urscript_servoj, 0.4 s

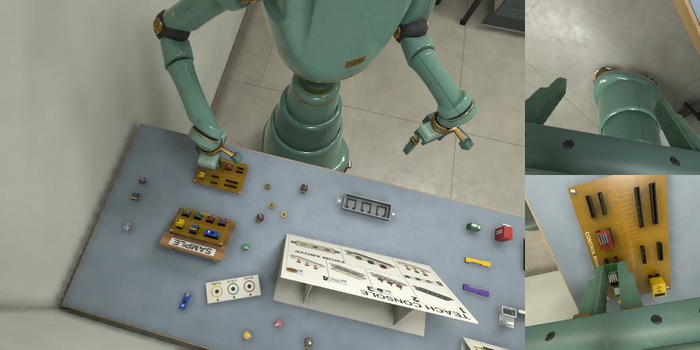R joints -38 32 17 113 66 -96 -23, 161 -435 863, -2 2 -100, 78 -63 -3, 15. L joints 7 -2 -10 96 43 -126 54, 372 176 879, 0 0 -100, 0 -100 0, 110. Torso joints 488. Base. Camera 616 -485 1896, -32 15 -94, 41 91 0
servoj([-0.6556, 0.5631, 0.2940, 1.9673, 1.1527, -1.6717, -0.4063]) # right
rq_move(221) # right
servoj([0.1211, -0.0362, -0.1722, 1.6697, 0.7553, -2.1992, 0.9469]) # left
rq_move(0) # left
set_torso([0.488])
set_base([0.000, 0.000, 0.0000])

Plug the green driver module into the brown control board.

servoj([-0.6550, 0.5606, 0.2919, 1.9580, 1.1462, -1.6615, -0.4158]) # right
rq_move(243) # right
set_base([0.000, 0.000, -0.0001])
